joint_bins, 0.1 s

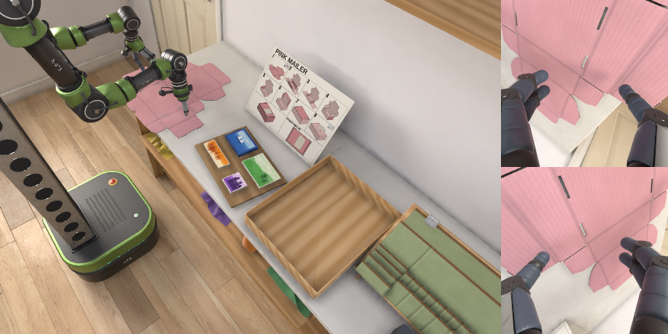R joints -7 5 89 -13 -97 -64, 515 -138 75, 19 42 -89, 28 84 46, 97, tips 0 -58 145, 12 56 146, -12 56 146. L joints -6 5 88 -13 -96 -66, 516 143 74, 19 -42 -89, -27 85 -46, 97, tips 0 58 146, 12 -56 147, -12 -56 147. Torso joints 731. Base. Camera 9 -1153 1089, 40 45 -80, 77 -63 4

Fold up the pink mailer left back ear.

138 131 124 141 132 114 155 128 131 128 128 125 128 128 125 128 138 130 124 141 133 113 158 128 126 128 128 131 128 128 131 128 128 128 128 128
